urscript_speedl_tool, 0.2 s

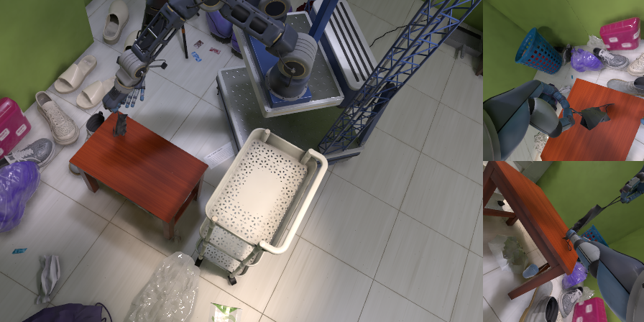R -203 1460 929, -8 96 -26, -27 -27 -92, 25, tips 46 87 62, 22 120 81, 4 129 86, -15 122 82. L -246 1268 753, 8 99 6, 76 -10 64, 0, tips 15 -30 91, 17 -41 91, 6 -38 54, -8 -35 48. Camera 1842, 14 90 41, 99 -16 0

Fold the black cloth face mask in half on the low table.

speedl(in_tool([0.000, 0.000, 0.000, 0.00, 0.00, 0.00]), a=5) # right
rq_move(177) # right
set_thumb([0.000, 0.000, 0.000]) # right
set_index([0.000, 0.000, 0.000]) # right
set_middle([0.000, 0.000, 0.000]) # right
set_ring([0.000, 0.000, 0.000]) # right
speedl(in_tool([-0.087, -0.008, 0.057, 0.00, 0.00, 0.00]), a=5) # left
rq_move(254) # left
set_thumb([0.000, 0.000, 0.000]) # left
set_index([0.000, 0.000, 0.000]) # left
set_middle([0.000, 0.000, 0.000]) # left
set_ring([0.000, 0.000, 0.000]) # left
